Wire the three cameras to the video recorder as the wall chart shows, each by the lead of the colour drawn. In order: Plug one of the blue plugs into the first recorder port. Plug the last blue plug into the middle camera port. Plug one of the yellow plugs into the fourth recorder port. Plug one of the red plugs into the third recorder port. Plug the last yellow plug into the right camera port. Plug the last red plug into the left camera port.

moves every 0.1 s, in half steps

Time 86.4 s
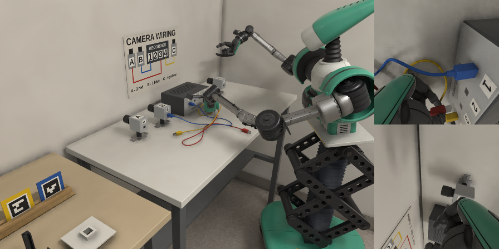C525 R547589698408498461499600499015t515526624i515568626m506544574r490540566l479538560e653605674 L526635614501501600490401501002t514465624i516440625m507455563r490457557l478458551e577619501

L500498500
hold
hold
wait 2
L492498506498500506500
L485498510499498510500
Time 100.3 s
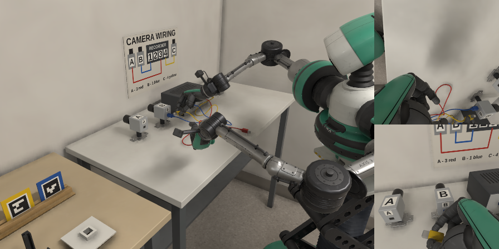C525 R492625544445577468450500587005t516533623i516560624m507545563r490542557l478541551e596570590 L504617489475502597494400500015t515474624i515432625m506457574r490460566l478460560e577603388

Rt500504499r499501499
R500498500t500505499
Ri501494498m500500501
hold
hold
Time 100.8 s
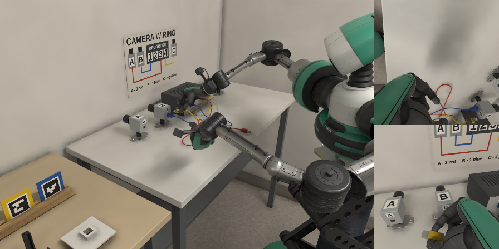C525 R492622544445577468450500587005t515532624i516559625m507545563r489542556l478542551e596570590 L504617489475502597493400500015t515474624i515432625m506457574r490460566l478460560e577603388

hold
hold
hold
hold
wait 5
B500500498
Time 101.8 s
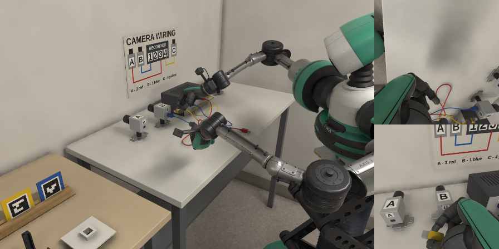C525 R492622544445577468450500587005t515532624i516559625m507545564r489542556l478542551e596570590 L504617489475502597494400500015t515474624i515432625m506457574r490460566l478460560e577603388

B502501491
B504502480
B506502468
B508502457
B510503447
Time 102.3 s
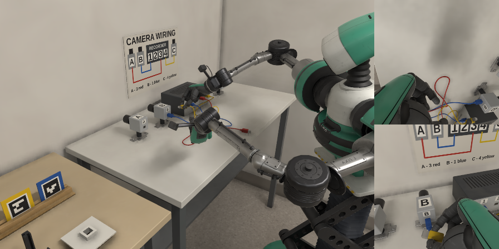C525 R496622556442577473457500591005t515532624i516559625m507545564r489542556l478542551e605570593 L504617500483502599494400501015t515474624i515432625m506457574r490460566l478460560e568603393

B512504438
B513505431
B514505425
B515505421
B516505418
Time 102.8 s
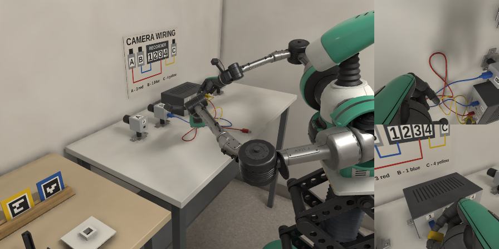C525 R518622592437577490484500599005t515532624i516559625m507545564r489542556l478542551e629570597 L510617536511502599494400502015t515474624i515432625m506457574r490460566l478460560e544603412

B516505417
B515505418
B515505420
B514505425
B513504431
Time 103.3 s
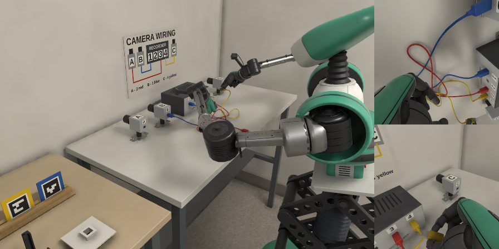C525 R549622620437577508512500599005t516532624i516559624m507545564r489542556l478542551e658570594 L526617569539502592495400504015t515474624i515432625m506457574r490460566l478460560e524603441

B512504439
B510503448
B508503458
L501498498 B506502469
Rt501506499i500495499 B504502481
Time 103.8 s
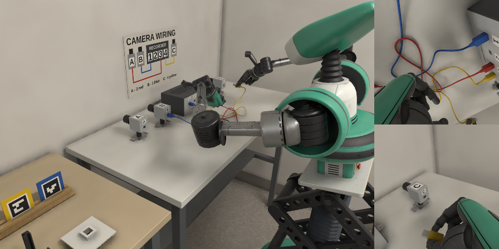C525 R570622632439577518528500596005t516532624i516559624m507545564r489542556l478542551e675570588 L538617585553502585496400505015t515474624i515432625m506457574r490460566l478460560e516603461

hold
hold
hold
Rt500507498i501493498
hold
hold
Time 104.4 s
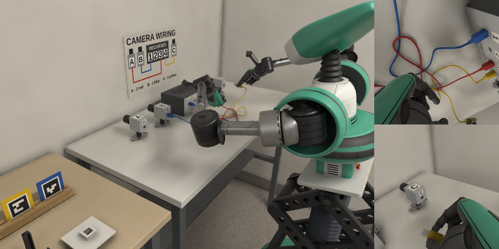C525 R570622632439577518528500596004t516533624i516560625m507545564r489542556l478542551e676570588 L539617586553502585496400505015t515474624i515432625m506457574r490460566l478460560e515603463

hold
hold
hold
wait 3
R499492516499504498500 L516498488
R501488538497510495500 L532498476
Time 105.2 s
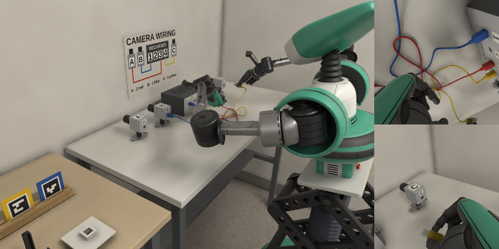C525 R570622633439577518529500596004t516533624i516560625m507545564r489542556l478542551e675569588 L540617585553502585496400505015t515474624i515432625m506457574r490460566l478460560e515603462

R506494562497518491500 L546498464
R512508579494524486500 L554498458
R509526588492528483500 L554498460
R503542588492530483500t500508498i502491497 L545500468
R490548583493526488500t500510497i502489496m500500499 L532500478
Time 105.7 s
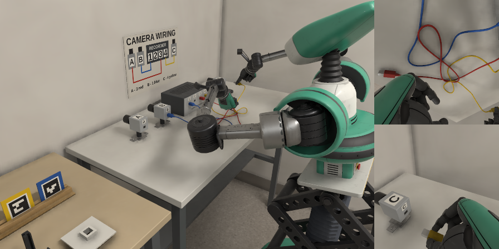C525 R573626653454585525549501587004t516533624i516560625m507545564r489542556l478542551e659560590 L552617576553502585496400505015t515474624i515432625m506457574r490460566l478460560e513603454

R478546573497518491500t500511497i502487496 L519498487e495494490
R473536557500510494500t500513496i502486495 L511498493
R471526541501506496500t500515495i502485495
R477514529t501516495i503485494
R484510518500500500500
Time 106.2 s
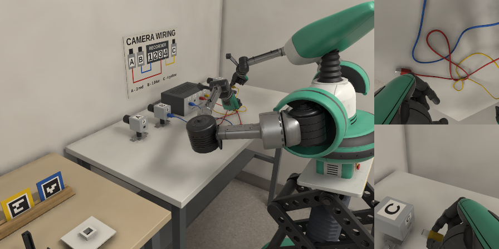C525 R566635667461588527557500582004t516533624i516559625m507545563r489542556l478542551e640563591 L555617574553502585496400505015t515474624i515432625m506457574r490460566l478460560e512603453

R493504508t501513496i502487495r500501499
R497500503t500508498i500492498
Rt500506498i500494498r500501500
hold
Rm500500501
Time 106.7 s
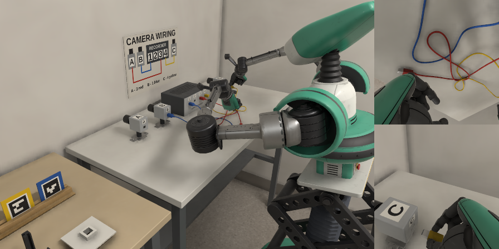C525 R565636669460588527557500582005t515532624i516559625m507545563r490543556l478542551e638564591 L555617574553502585496400505015t515474624i515432625m506457574r490460566l478460560e512603453

hold
R502498501
R504498501
hold
hold
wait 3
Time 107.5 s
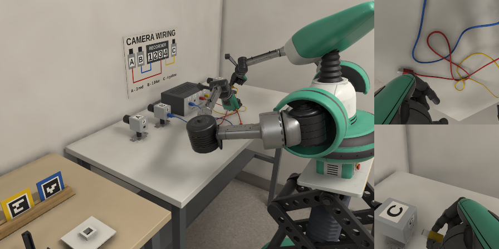C525 R566636669460588527557500583005t515532624i516559625m507545563r490543556l478542551e638564592 L555617574553502585496400505015t515474624i515432625m506457574r490460566l478460560e512603453

hold
hold
hold
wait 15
R490500505500504500500
R480502511500508500500
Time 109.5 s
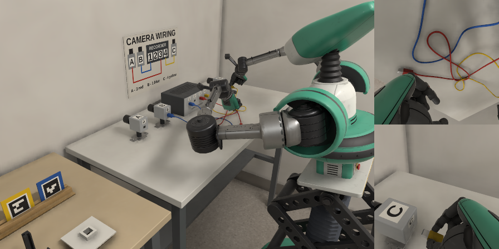C525 R565636669461588528557500582005t515532624i516559625m507545563r490543556l478542551e637564591 L555617574553502585496400505015t515474624i515432625m506457574r490460566l478460560e512603453

R478502512
R485500508
R492498506
R494498505
R494498505
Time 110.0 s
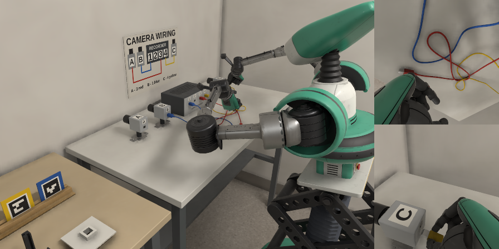C525 R561636671461588529559500580005t515532624i516559625m507545563r490543556l478542551e631566591 L555617574553502585496400505015t515474624i515432625m506457574r490460566l478460560e512603453

R492498506
R492500506
R493500504
R495498503t502508498i501491497
Rt502506499i501493498
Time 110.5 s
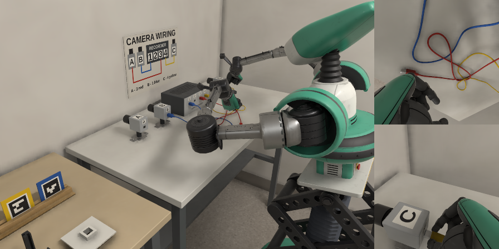C525 R560636673461588529559500580004t514533624i516559625m507545563r490543556l478542551e629567591 L555617574553502585496400505015t515474624i515432625m506457574r490460566l478460560e512603453

Rt503507499i501493498
Rt503509498i501492497
Rt503510497i502490497
Rt503512496i502488496m500500499
Rt503514496i502486495
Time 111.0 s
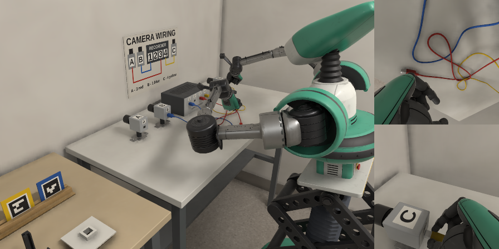C525 R560636673461588529559500580003t514533624i516559625m507545563r490543556l478542551e629567591 L555617574553502585496400505015t515474624i515432625m506457574r490460566l478460560e512603453

Rt504515495i503484494
Ri503484494
hold
hold
hold
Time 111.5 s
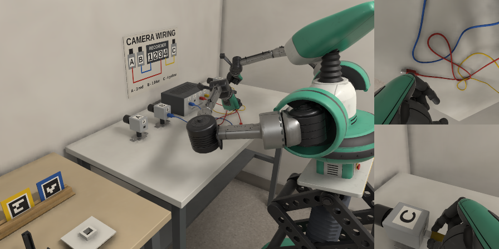C525 R560636673461588529559500580003t515533624i516559625m507545562r490543556l478542551e629567591 L555617574553502585496400505015t515474624i515432625m506457574r490460566l478460560e512603453

hold
hold
R504500495
R511500491
R516500488t503513496i502487495
R517500491t502507498i501492497r500500499
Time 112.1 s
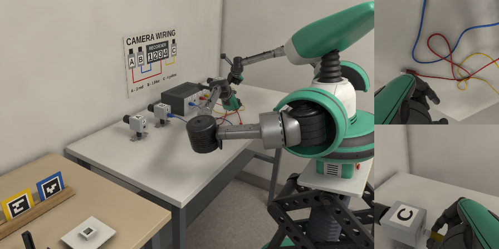C525 R561636671461588529559500581003t516533624i516559625m507545562r490543556l478542551e632566591 L555617574553502585496400505015t515474624i515432625m506457574r490460566l478460560e512603453

R513500491t501506499i500494498
R508498494m500500501
Rr500500501
Rt501507498
hold
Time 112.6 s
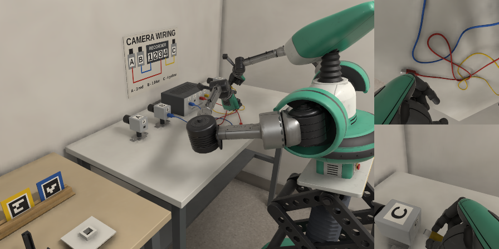C525 R563636670461588529559500580005t517532625i516559625m507545563r490543556l478542551e634565591 L555617574553502585496400505015t515474624i515432625m506457574r490460566l478460560e512603453

hold
hold
R499498504496496493500
R497498510494492486500
R492498512492490483500
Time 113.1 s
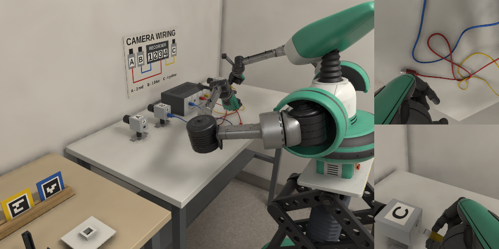C525 R563636671464589527558499582004t517532624i516559625m507545563r490543557l478542551e632566591 L555617574553502585496400505015t515474624i515432625m506457574r490460566l478460560e512603453

R490500512493492488500
R491498508496496493500t499507498
R493498504
R493498504
R494500505
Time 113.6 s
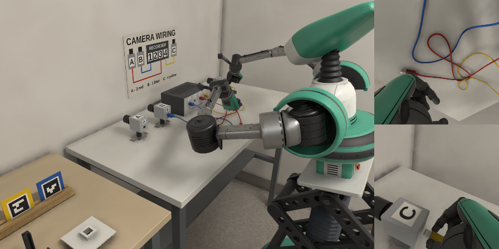C525 R561636673470593521554498584004t516532624i516559625m507545563r490543557l478542551e627568590 L555617574553502585496400505015t515474624i515432625m506457574r490460566l478460560e512603453

R492498506
R492498506
R493498504
R493500504t501508498i501492498
hold
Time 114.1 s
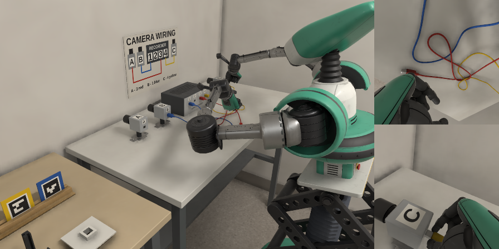C525 R560636674470593522554498584004t515533624i516559625m507545563r490543557l478542551e625569590 L555617574553502585496400505015t515474624i515432625m506457574r490460566l478460560e512603453

Rt502506498i501493498r500500499
Rt501506499
Rt500504499i500497499
Rt499496502i499504502m499499511r500497510l501498508
Rt499499501i499502502
